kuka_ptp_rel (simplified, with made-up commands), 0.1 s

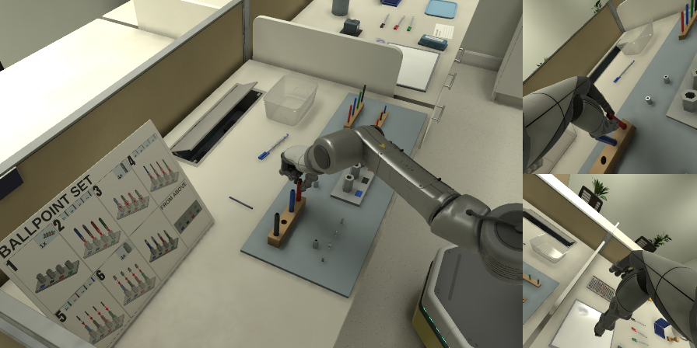R joints 64 76 -30 103 -105 89 -143, 604 -318 417, 0 0 -100, 100 0 0, 104, tips 9 -10 133, 25 112 135, 7 113 135, -11 113 131. L joints 28 64 -34 101 66 -48 4, 664 391 98, 6 -4 -100, -87 49 -7, 1, tips 16 -37 134, 17 -63 136, 7 -47 80, -11 -44 72. Torso joints 711. Base. Camera 394 1125 865, 33 -65 -69, -89 -46 1

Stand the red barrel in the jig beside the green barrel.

L: PTP_REL {A1 0.07, A2 0.05, A3 0.02, A4 0.06, A5 0.03, A6 -0.08, A7 0.07}
L: GRIP(0.0)
L: SET_thumb({thumb_x 0.5, thumb_y -7.0, thumb_z -1.9})
L: SET_index({index_x 1.2, index_y 5.8, index_z -2.4})
L: SET_middle({middle_x 0.2, middle_y 0.0, middle_z -1.6})
L: SET_ring({ring_x 0.0, ring_y 0.0, ring_z -2.1})
